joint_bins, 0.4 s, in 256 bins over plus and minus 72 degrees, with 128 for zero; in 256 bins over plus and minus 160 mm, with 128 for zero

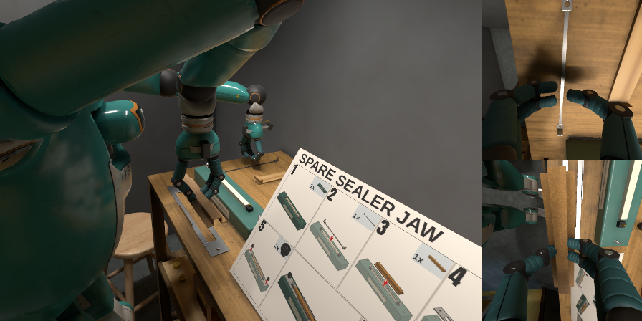R joints 120 46 -105 129 102 -58 88, 290 -60 147, 0 0 -100, 98 18 0, 13, tips 0 -15 145, 12 14 145, -12 14 145. L joints 67 50 -56 64 -104 86 -55, 564 317 31, 0 0 -100, 18 -98 0, 12, tips 0 15 129, 12 -14 131, -12 -14 131. Torso joints 487. Base. Camera 182 -606 486, 31 85 -42, 94 -32 5

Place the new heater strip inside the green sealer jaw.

128 128 128 128 128 128 128 0 128 128 128 128 128 128 128 128 128 125 125 127 125 127 124 127 25 128 128 128 128 128 128 128 128 128 128 128 128 128
